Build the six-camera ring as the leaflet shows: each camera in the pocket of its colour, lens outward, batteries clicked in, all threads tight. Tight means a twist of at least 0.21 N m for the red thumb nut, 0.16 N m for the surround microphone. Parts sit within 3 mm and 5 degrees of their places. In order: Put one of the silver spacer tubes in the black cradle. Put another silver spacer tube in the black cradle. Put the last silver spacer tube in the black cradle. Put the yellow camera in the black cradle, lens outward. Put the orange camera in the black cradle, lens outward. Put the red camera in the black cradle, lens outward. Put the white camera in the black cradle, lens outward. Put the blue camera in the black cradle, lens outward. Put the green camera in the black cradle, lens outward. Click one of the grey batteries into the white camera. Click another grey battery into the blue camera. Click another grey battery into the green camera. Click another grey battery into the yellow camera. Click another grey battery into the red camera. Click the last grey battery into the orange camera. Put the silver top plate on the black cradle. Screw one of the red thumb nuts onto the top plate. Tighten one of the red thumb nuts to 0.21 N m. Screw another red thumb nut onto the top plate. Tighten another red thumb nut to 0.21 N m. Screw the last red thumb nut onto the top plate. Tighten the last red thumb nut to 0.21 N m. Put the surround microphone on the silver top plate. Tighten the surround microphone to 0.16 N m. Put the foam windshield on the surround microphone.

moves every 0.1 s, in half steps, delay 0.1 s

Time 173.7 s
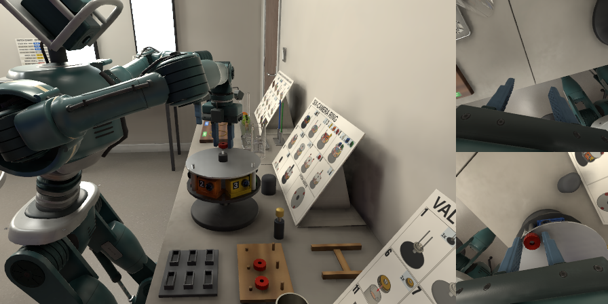C522 R495581470500600500596500471036e479520397 L477577527500600500451500413062e419526575

R500500500500384500500
R500500502500384500500
R500502500500384500500
R500502500500384500500
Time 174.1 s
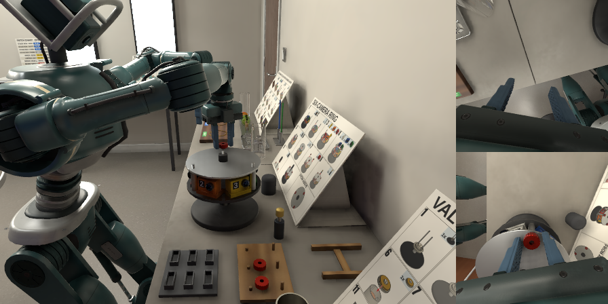C522 R495581470500600500586500552036e480522397 L477577527500600500451500413062e419526575

R500500500500384500500
R498500500500384500500
R500500500500384500500
R500500500500382500500
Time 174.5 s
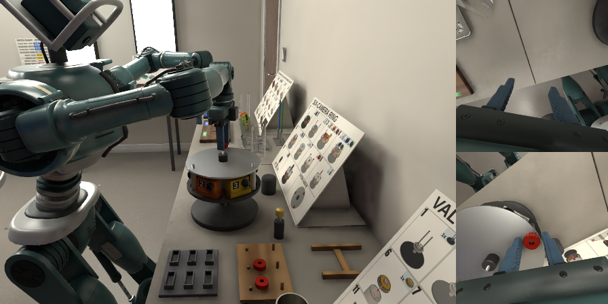C522 R495581470500600500519500598036e481525396 L477577527500600500451500413062e419526575

R500498500498382500500
R500498500498384500500
R500500502500392500500
R500500500500430500500
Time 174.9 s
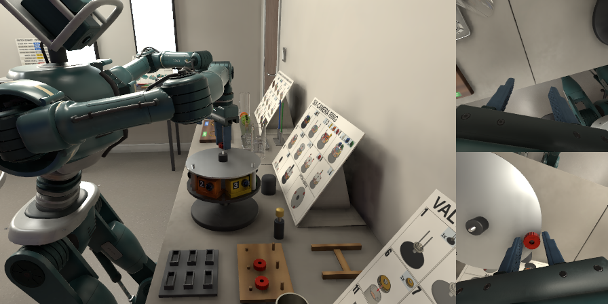C522 R495580470500600500440500580036e481528396 L477577527500600500451500413062e419526575

R500500500500472500500
hold
R500500500500500500481
hold
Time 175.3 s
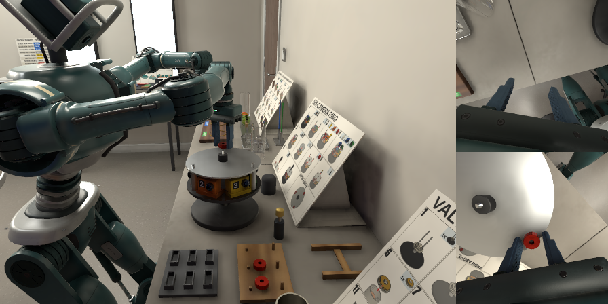C522 R495581470500600500418500557036e481529396 L477577527500600500451500413062e419526575

hold
hold
R500500500500508500500
R500500500500548500500
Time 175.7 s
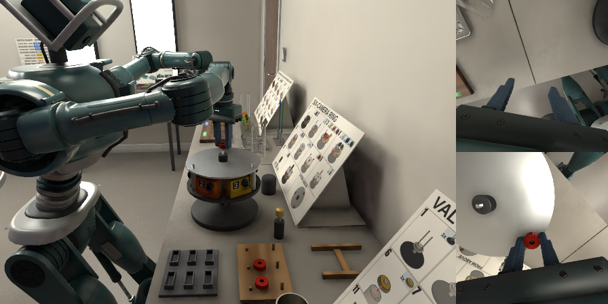C522 R495581470500600500418500557027e481529396 L477577527500600500451500413062e419526575

R500500500500590500500
R500500500500610500500e498486500
R500500500500616500500
R500500500500618500500
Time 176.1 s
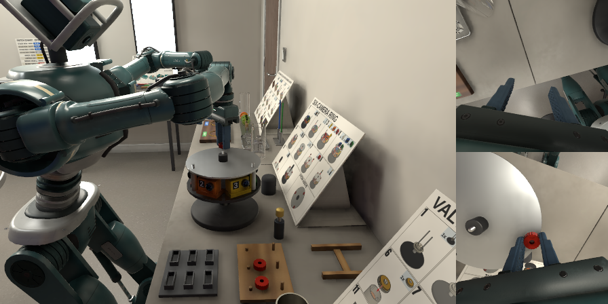C522 R495581470500600500458500591027e481527396 L477577527500600500451500413062e419526575

R500500500500616500500
R500500500500616500500
R498500502500616500500
R498500502500616500500
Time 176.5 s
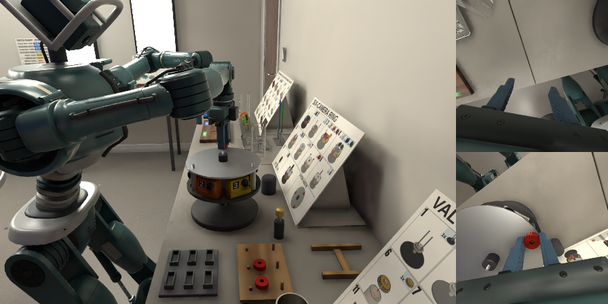C522 R495581470500600500539500592027e481525396 L477577527500600500451500413062e419526575

R498500502500616500500e496482504
R500500502500616500500
R500500502500616500500
R500500502500618500500
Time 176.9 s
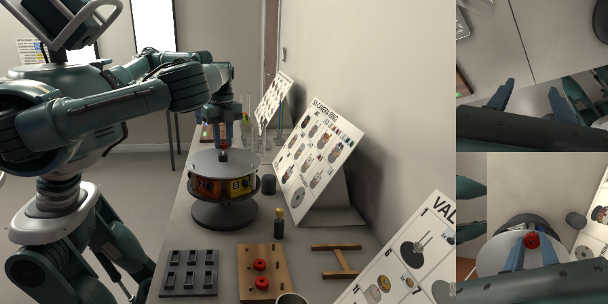C522 R495581470500600500594500533027e480522396 L477577527500600500451500413062e419526575

R500500502500616500500
R500500502500616500500
R500500502500616500500
R500500502500616500500e492476508
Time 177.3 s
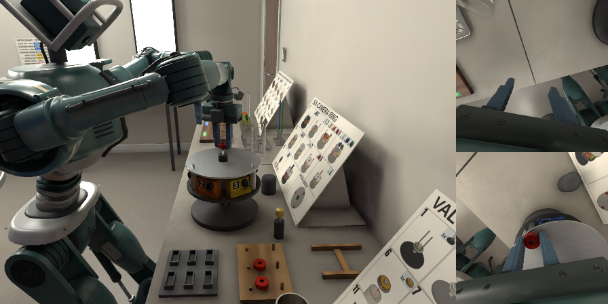C522 R495581470500600500587500451027e479519397 L477577527500600500451500413062e419526575

R500502502500616500500
R500500502500616500500
R500500502500616500500
R502500502500616500500
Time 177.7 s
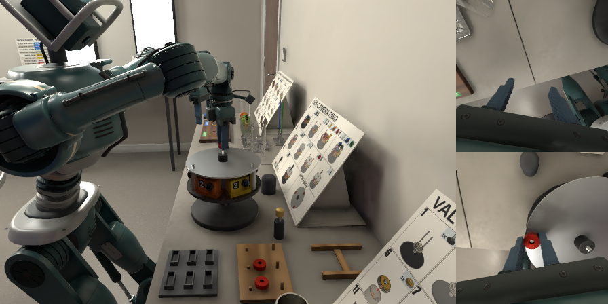C522 R495581470500600500523500403027e478514398 L477577527500600500451500413062e419526575

R502500502500616500500
R500500502500616500500
R500500500500610500500
R500500500500572500500
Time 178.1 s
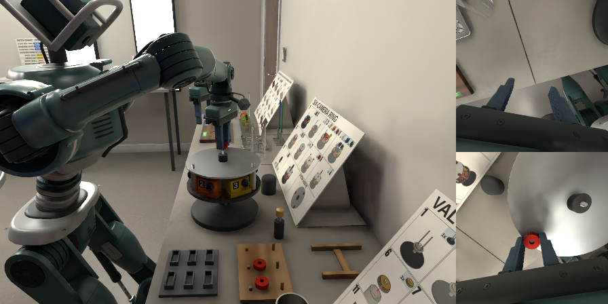C522 R495581470500600500444500417027e476510399 L477577527500600500451500413062e419526575

R500500500500528500500
hold
hold
R500500500500500500514
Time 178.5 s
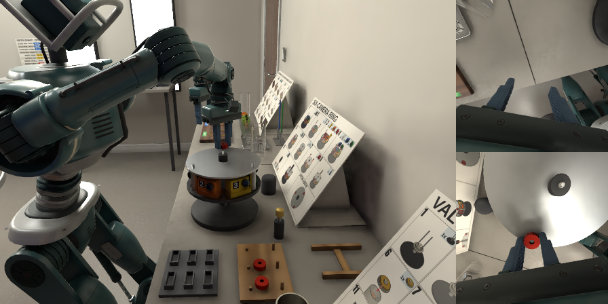C522 R495581470500600500420500439027e475508400 L477577527500600500451500413062e419526575

R500500500500500500509
hold
hold
R500500500500492500500
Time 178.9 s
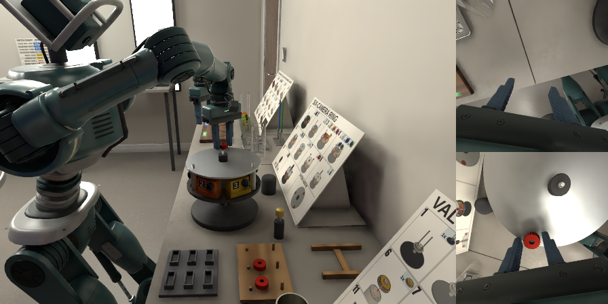C522 R495581470500600500420500440036e475509400 L477577527500600500451500413062e419526575

R500500500500452500500
R500500500500410500500
R500500498500390500500
R500500498500384500500
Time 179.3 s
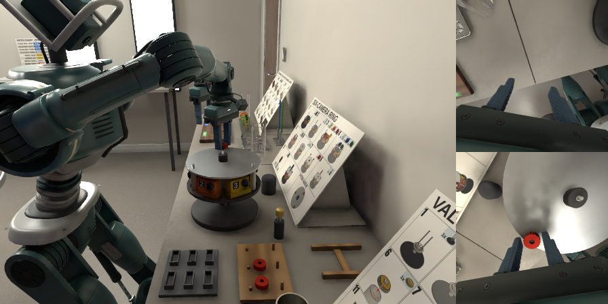C522 R495581470500600500452500412036e476511399 L477577527500600500451500413062e419526575

R500500500500384500500
R502500502500384500500
R502500500500384500500e506514498
R500500500500384500500
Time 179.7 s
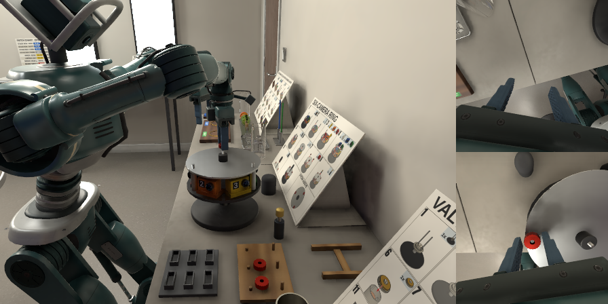C522 R495581470500600500533500406036e478515398 L477577527500600500451500413062e419526575

R500500500500384500500
R500500500500384500500
R500500500500384500500
R498500500500384500500
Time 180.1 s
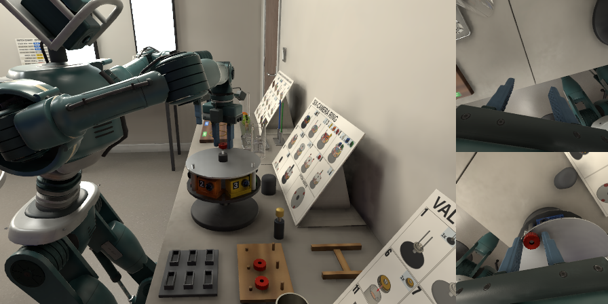C522 R495581470500600500592500461036e479519397 L477577527500600500451500413062e419526575

R500500498500382500500
R502500500500382500500
R500500500500384500500
R498502500500384500500
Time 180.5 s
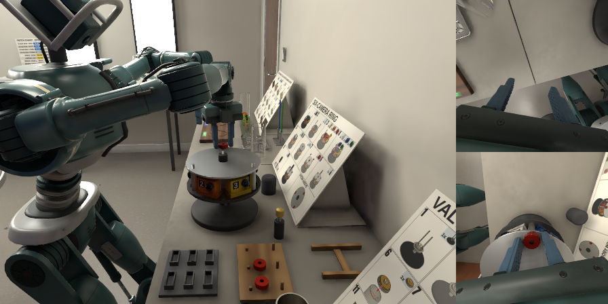C522 R495581470500600500591500542036e480522396 L477577527500600500451500413062e419526575

R500502500500382500500
R502500500500384500500
R500500502500384500500
R500500502500386500500
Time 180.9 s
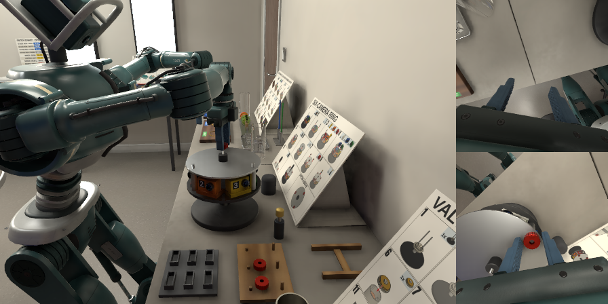C522 R495581470500600500529500596036e481525396 L477577527500600500451500413062e419526575

R500500500500384500500
R500500500500384500500
R500502500500382500500
R500502500498392500500
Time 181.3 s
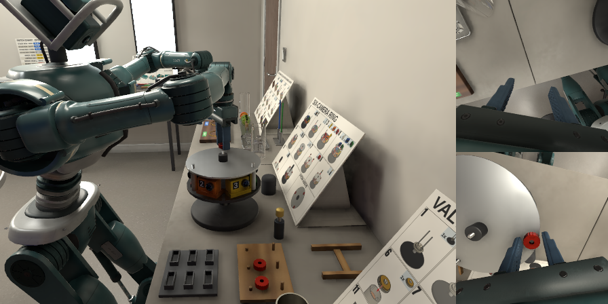C522 R495581470500600501448499586036e481528396 L477577527500600500451500413062e419526575

R500500500498430500500
R500500500
hold
R500500500500500500482
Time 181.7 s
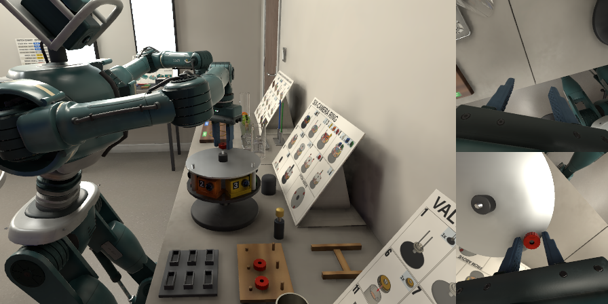C522 R495581470500600500418500557036e481529397 L477577527500600500451500413062e419526575

hold
hold
R500500500
R500500500500508500500
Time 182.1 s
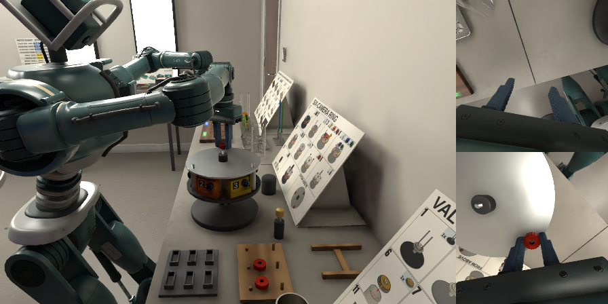C522 R495581470500600500418500557027e481529397 L477577527500600500451500413062e419526575

R500500500500546500500e498490498
R500500500500588500500
R500500500500610500500
R498500498500614500500
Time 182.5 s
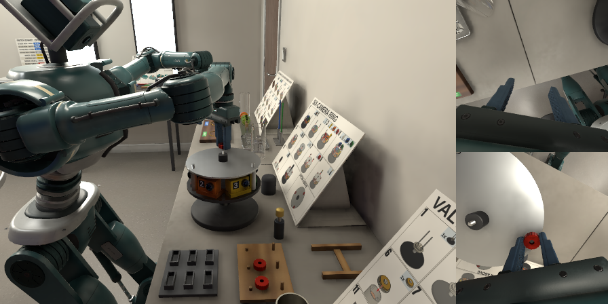C522 R495581470500600500448500585027e481528397 L477577527500600500451500413062e419526575

R498500498500614500500
R500500498500612500500
R500500498500614500500
R500500498500614500500
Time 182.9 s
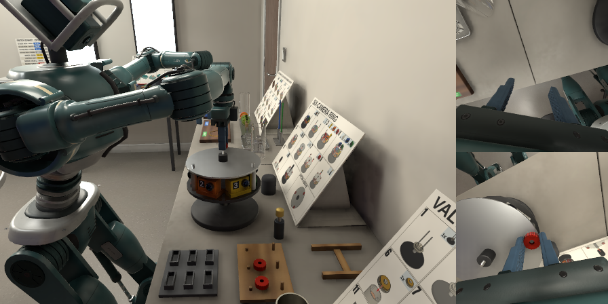C522 R495581470500600500526500597027e481526396 L477577527500600500451500413062e419526575

R500498498500612500500
R498498500500614500500e496480502
R500498500500614500500
R500498502500612500500
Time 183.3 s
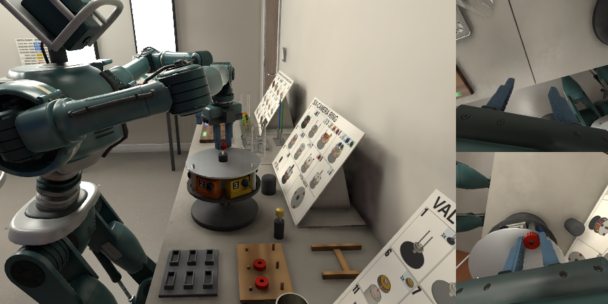C522 R495581470500600500588500547027e480523396 L477577527500600500451500413062e419526575

R500498502500612500500
R500498502500614500500
R500498502500614500500
R500498502500614500500
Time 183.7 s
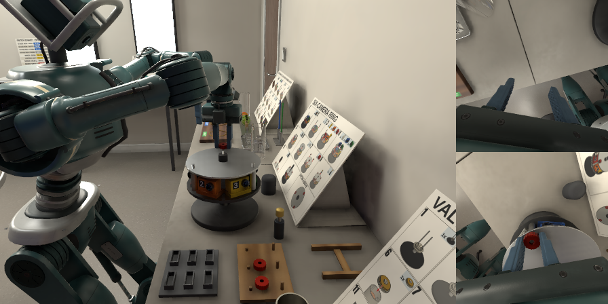C522 R495581470500600500595500468027e480520396 L477577527500600500451500413062e419526575

R502498502500612500500
R502498502500614500500
R502498502500614500500e492476508
R502498500500614500500
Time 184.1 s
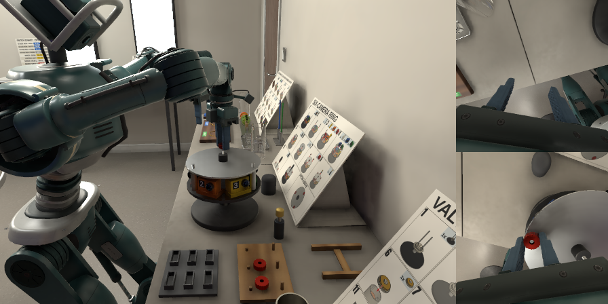C522 R495581470500600500542500409027e479517397 L477577527500600500451500413062e419526575

R502500500500614500500
R502500500500614500500
R502500500500612500500
R502498498500614500500
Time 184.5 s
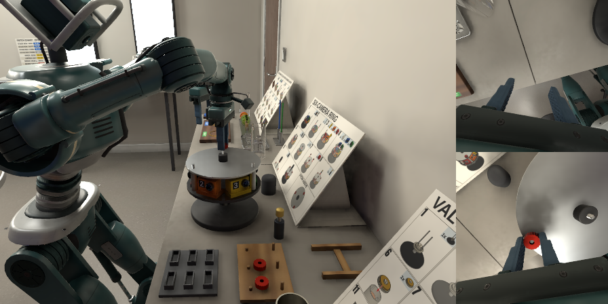C522 R495581470500600500463500407027e477513398 L477577527500600500451500413062e419526575

R502498498500614500500
R500498500500608500500
R500498500500568500500
R500498500500528500500
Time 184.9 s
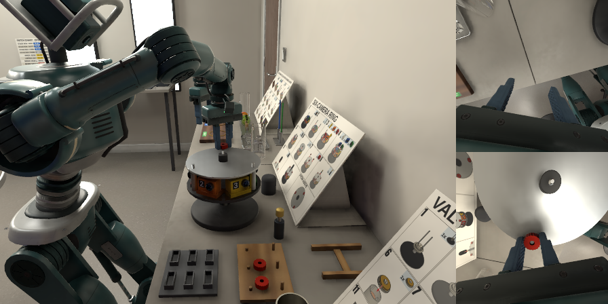C522 R495581470500600500409500458027e475508400 L477577527500600500451500413062e419526575

hold
hold
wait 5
R500496502500502500514
R500496502500502500512
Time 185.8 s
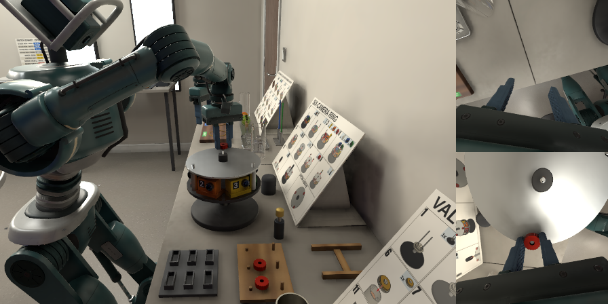C522 R495581470500600500407500463026e475508400 L477577527500600500451500413062e419526575

hold
hold
hold
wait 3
R498504498
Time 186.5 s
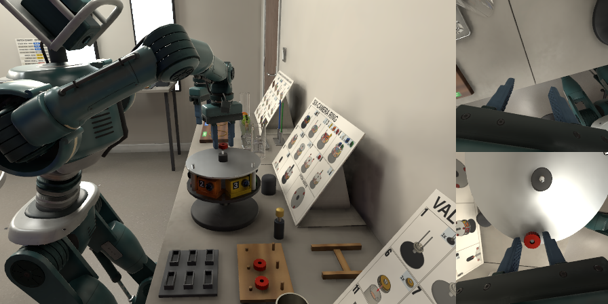C522 R495581470500600500407500463038e474507400 L477577527500600500451500413062e419526575

hold
R500502500
hold
hold
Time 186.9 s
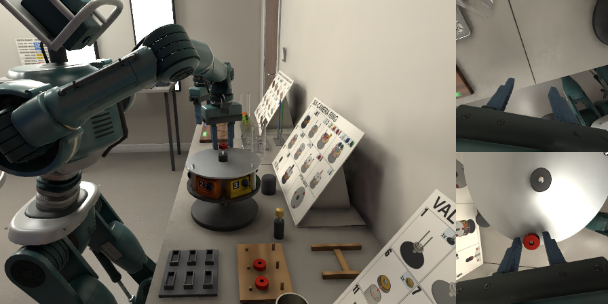C522 R495581470500600500407500463038e475508400 L477577527500600500451500413062e419526575

R500486500
R502472496500498500500
R506458478500492500500
R513454454500480500500
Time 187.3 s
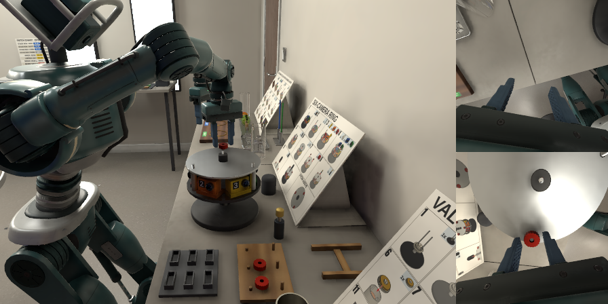C522 R495578470500600500407500463038e474506399 L477577527500600500451500413062e419526575

R521462420500460500500
R528478396500442500500
R532498383500432500500
R534510379498426500500
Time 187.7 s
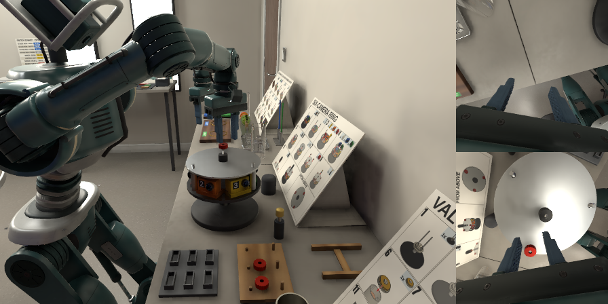C522 R499571455500600500420500440038e474504385 L477577527500600500451500413062e419526575

R532516375498424500500e490522396
R530518372500424500500e482524396
R528524368500424500500
R528534368498424500500
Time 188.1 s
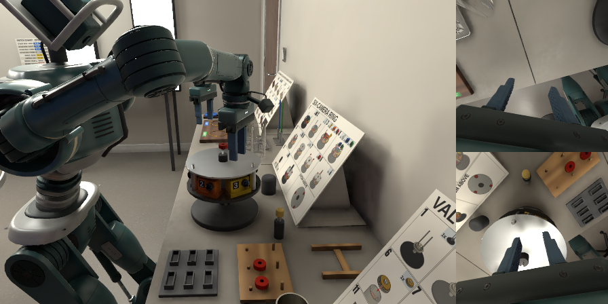C522 R506574429500600501462501408038e472509362 L477577527500600500451500413062e419526575

R526546376498424500500
R526556384498424500500
R522568396500426500500
R518580404500426500500
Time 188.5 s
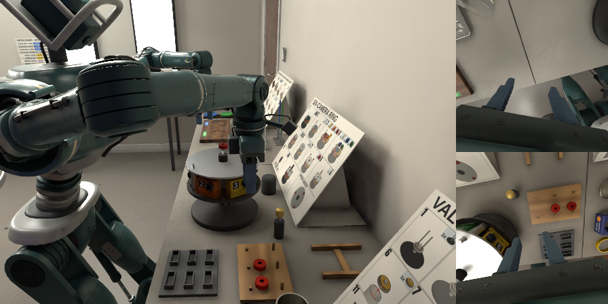C522 R512583403500600500515500401038e467518344 L477577527500600500451500413062e419526575

R515590426498434500500e485542468
R513592452498444500500e496538486
R508584476500462500500e504538496
R504572490500480500500e506528502
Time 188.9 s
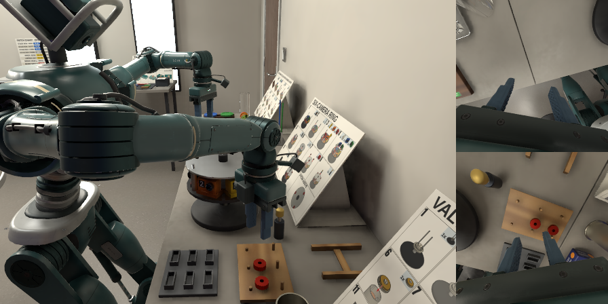C522 R515601388500600500559500419038e463528336 L477577527500600500451500413062e419526575

R502550496e506518504
R500528500500498498500
R500512500
hold
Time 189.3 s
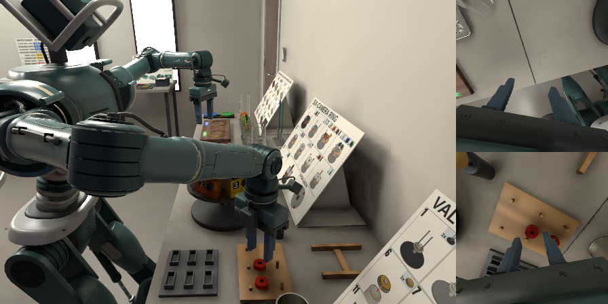C522 R516612386500600500566500425038e464532337 L477577527500600500451500413062e419526575

hold
hold
R500506500
R498518500
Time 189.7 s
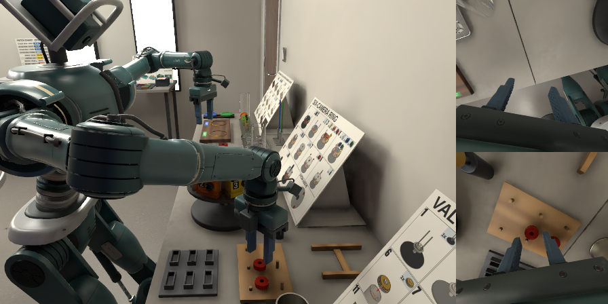C522 R516613386500600500566500425038e464533337 L477577527500600500451500413062e419526575

R498532500
R500538500
R500532500
R500520500
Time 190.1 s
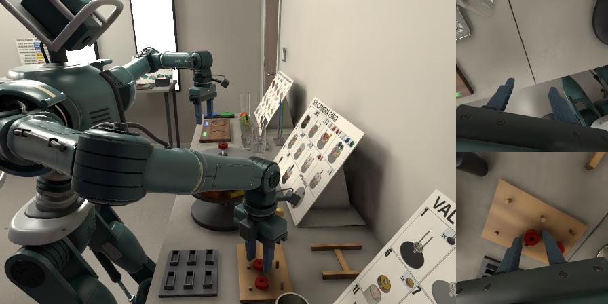C522 R515619386500600500566500425038e465535337 L477577527500600500451500413062e419526575

hold
hold
hold
R500500500500500500479
hold
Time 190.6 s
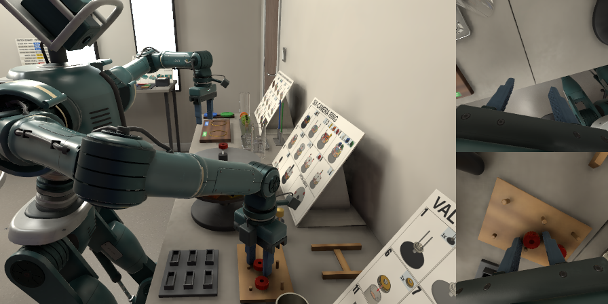C522 R515621386500600500566500425038e466537338 L477577527500600500451500413062e419526575

R500500500
hold
hold
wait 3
R500486502
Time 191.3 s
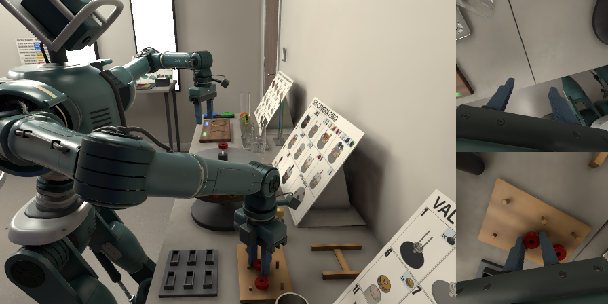C522 R515621386500600500566500425027e466537338 L477577527500600500451500413062e419526575

R500470504500496500500
R500450512500478500500
R500440524500454500500
R501438536500428500500
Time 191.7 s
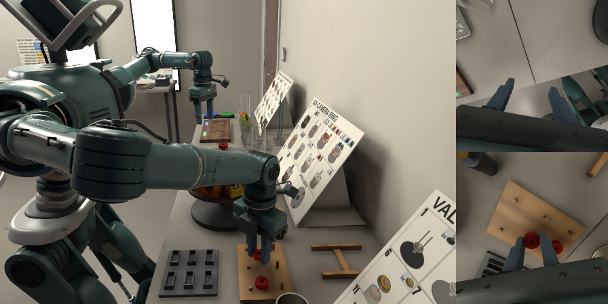C522 R515613388500600500573500432027e465534337 L477577527500600500451500413062e419526575

R499442546500408502500
R499444550500398502500e516472526
R501442550500396500500
R503444550500398500500
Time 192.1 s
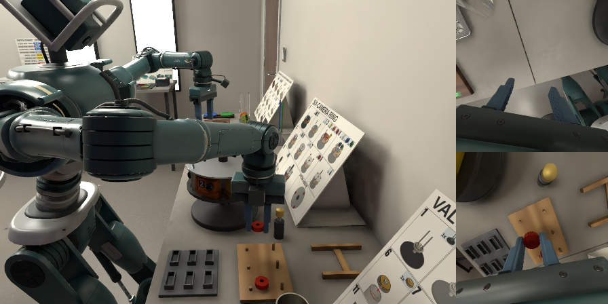C522 R515601397500600500600500491027e467529341 L477577527500600500451500413062e419526575

R503448550500398500500
R501450550500398500500
R499448550500396500500
R499450550500398500500
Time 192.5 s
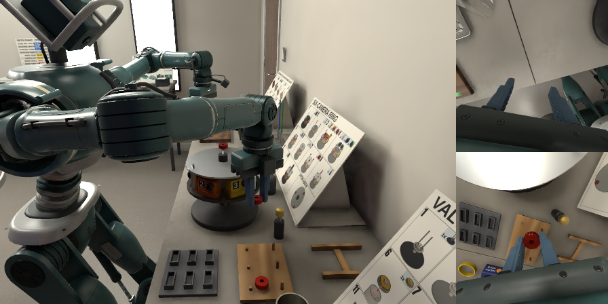C522 R515590408500600500580500560027e471526347 L477577527500600500451500413062e419526575

R499452552500398500500e515478538
R501452556500398500500
R503452558500398500500
R503454556500398500500
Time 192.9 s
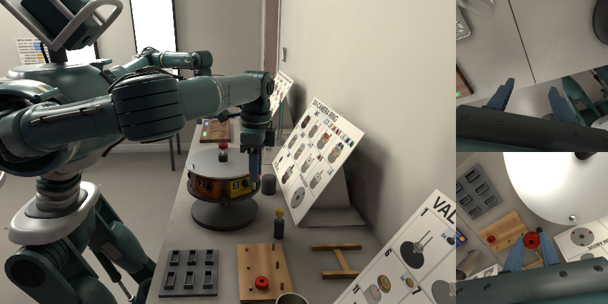C522 R515580419500600500519500598027e474522355 L477577527500600500451500413062e419526575

R501454554500400500500
R499458550500412500500
R499464548500428500500
R501472544500452500500
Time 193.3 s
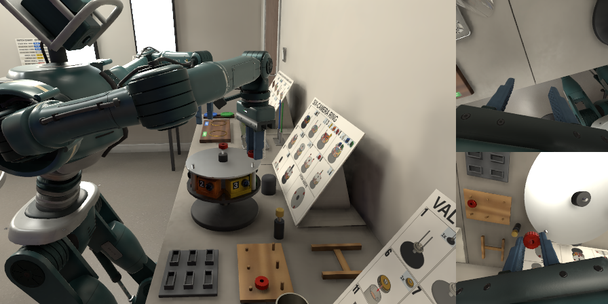C522 R515571430500600500454500589027e477520364 L477577527500600500451500413062e419526575

R503480538500474500500
R502496522500488500500
R498508508
R498510500
